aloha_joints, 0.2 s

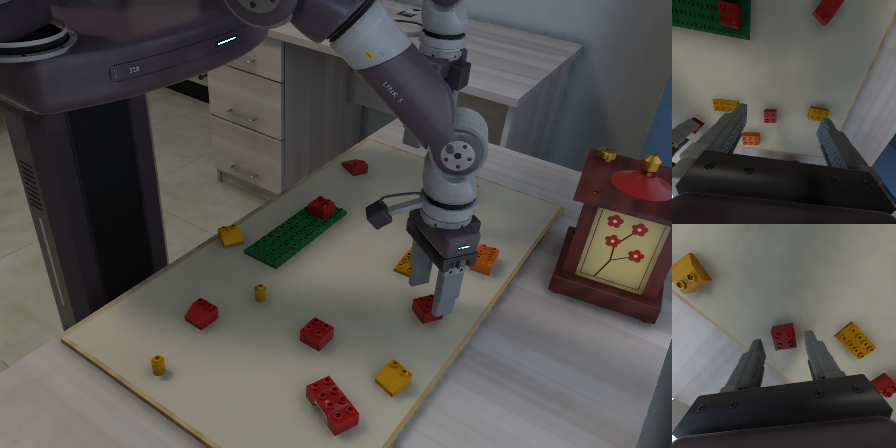R joints -24 81 6 46 0 47 -34, 556 29 52, 0 0 -100, -84 53 0, 54. L joints 10 31 23 106 0 20 -10, 414 251 169, 0 0 -100, 0 100 0, 94. Torso joints 751. Base. Camera 791 -567 583, -46 69 -57, 81 58 5
[0.174, 0.546, 0.397, 1.847, 0.001, 0.352, -0.175, 1.00, -0.416, 1.406, 0.109, 0.799, -0.004, 0.825, -0.588, 0.57, 0.751, 0.000, 0.000, 0.000]

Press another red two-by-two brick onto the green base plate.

[0.174, 0.545, 0.397, 1.847, 0.001, 0.352, -0.175, 1.00, -0.414, 1.441, 0.105, 0.774, -0.004, 0.819, -0.590, 0.57, 0.751, 0.000, 0.000, 0.000]
